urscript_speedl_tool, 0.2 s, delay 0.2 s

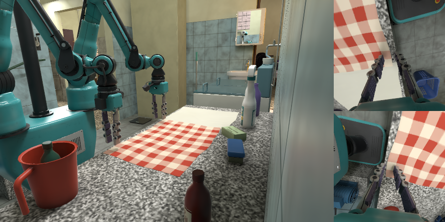R -202 277 676, 0 100 0, 87 0 -49, 27. L -44 277 961, 0 100 0, -87 0 49, 34. Camera 317, -1 26 97, 100 3 0

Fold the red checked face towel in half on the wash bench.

speedl(in_tool([0.001, -0.001, 0.025, 0.00, 0.00, 0.00]), a=5) # right
rq_move(197) # right
speedl(in_tool([0.000, 0.001, 0.024, 0.00, 0.00, 0.00]), a=5) # left
rq_move(181) # left
